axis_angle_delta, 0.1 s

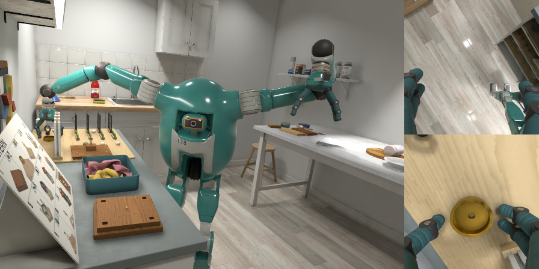R 47 -771 31, 1 0 -100, -27 96 0, 74, tips 0 -46 146, 12 45 147, -12 45 147. L 325 453 338, 30 0 -95, 0 -100 0, 126, tips 0 75 145, 12 -74 147, -12 -74 147. Base. Camera 1319 176 451, -97 -11 -23, -14 99 10

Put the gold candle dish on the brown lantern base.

right position: 0.0 0.0 -0.2; rotation: -0.96 0.10 -0.24 0.1; gripper: 7.4; thumb: 0.0 0.0 0.0; index: 0.0 0.0 0.0; middle: 0.0 0.0 0.0
left position: 0.0 0.0 0.0
base: 0.0 0.0 0.0
